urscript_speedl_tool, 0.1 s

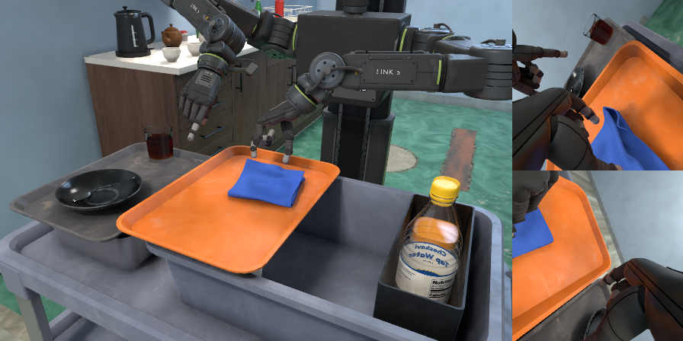R -122 287 799, -31 95 4, -14 0 -99, 60, tips 12 -10 103, 12 89 104, 5 36 62, -8 33 56, -18 33 50. L 27 334 764, -12 95 -29, 94 2 -33, 37, tips 13 -5 105, 13 -72 105, 5 -37 62, -8 -34 55, -18 -33 50. Camera 1291, 0 43 90, 100 0 0

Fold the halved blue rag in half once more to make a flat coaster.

speedl(in_tool([0.000, 0.000, 0.000, 0.00, 0.00, 0.00]), a=5) # right
rq_move(66) # right
set_thumb([0.000, 0.000, 0.000]) # right
set_index([0.000, 0.000, 0.000]) # right
set_middle([0.000, 0.000, 0.000]) # right
set_ring([0.000, 0.000, 0.000]) # right
set_little([0.000, 0.000, 0.000]) # right
speedl(in_tool([0.018, -0.014, -0.003, -0.10, 0.02, -0.50]), a=5) # left
rq_move(131) # left
set_thumb([0.000, 0.000, 0.000]) # left
set_index([0.000, 0.000, 0.000]) # left
set_middle([0.000, 0.000, 0.000]) # left
set_ring([0.000, 0.000, 0.000]) # left
set_little([0.004, 0.000, 0.011]) # left
